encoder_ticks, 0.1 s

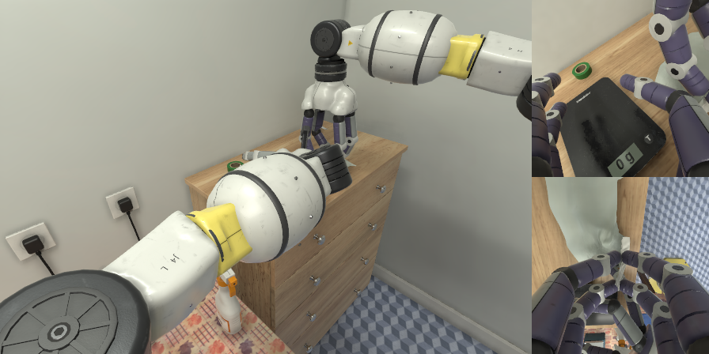R joints -65 147 66 57 -67 98 7, 858 -483 1061, -7 -1 -100, -97 -23 7, 0, tips 30 -9 235, 29 14 236, -29 8 236, -29 -15 235. L joints 98 -16 -99 60 -136 57 -30, 928 -361 1022, 81 -30 -50, -46 -85 -25, 102, tips 29 11 233, 29 -117 235, -29 -117 235, -29 116 235. Torso joints 554. Camera 308 116 1485, 71 -47 -52, -57 -82 -2
1313,3718,2802,2692,1287,3164,2125,0,30,-9,235,29,14,236,-29,8,236,-29,-15,235,3162,1870,922,2736,505,2695,1704,102,29,11,233,29,-117,235,-29,-117,235,-29,116,235,554

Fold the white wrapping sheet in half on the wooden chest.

1313,3718,2802,2692,1287,3164,2125,0,30,5,227,29,-9,224,-29,-16,224,-29,8,225,3162,1869,920,2735,504,2697,1703,102,29,11,233,29,-117,234,-29,-117,234,-29,117,234,554
